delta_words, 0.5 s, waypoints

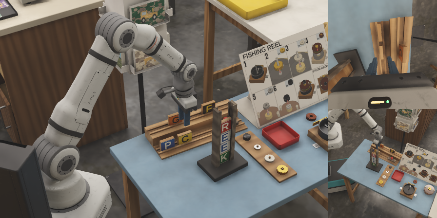R 30 1277 1530, 0 100 0, -44 0 90, 29. Base. Camera 2177, -2 63 78, 100 3 0

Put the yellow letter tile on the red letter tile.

R down 70 tipaway 0 B500500500
